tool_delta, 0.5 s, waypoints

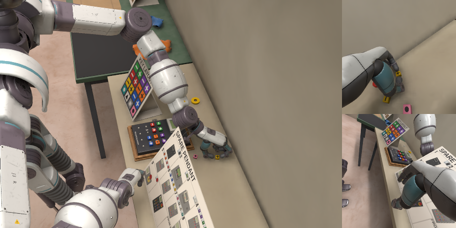R -136 1217 699, 2 100 6, 37 -6 93, 70, tips 21 13 153, 30 103 155, 6 104 155. L 225 1310 930, 17 97 -18, -98 18 4, 12, tips 24 -35 133, 26 -81 135, 9 -54 93. Base. Camera 2094, 1 74 67, 100 -1 0

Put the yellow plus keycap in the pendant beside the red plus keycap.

R500500500t500500500i500500500m500500500 L499498500500500500493t500495500i501505500m500500500
